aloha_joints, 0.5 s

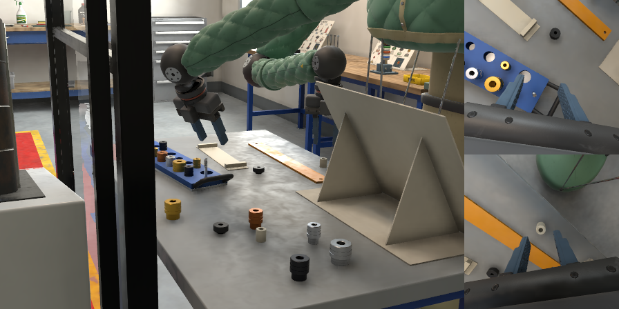R joints 31 28 -78 127 36 -103 34, 389 30 76, -1 0 -100, -80 61 0, 40. L joints 80 28 -110 84 -67 71 -106, 731 59 123, -45 -19 -88, -43 90 3, 58. Torso joints 897. Base. Camera 1263 1332 462, -40 -88 -27, -91 41 1
[1.399, 0.490, -1.922, 1.474, -1.172, 1.245, -1.855, 0.53, 0.537, 0.483, -1.366, 2.211, 0.637, -1.797, 0.592, 0.36, 0.897, 0.000, 0.000, 0.000]

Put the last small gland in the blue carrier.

[1.451, 0.701, -1.988, 1.621, -1.305, 1.164, -1.761, 0.53, 0.537, 0.483, -1.366, 2.211, 0.637, -1.797, 0.592, 0.36, 0.897, 0.000, 0.000, 0.000]
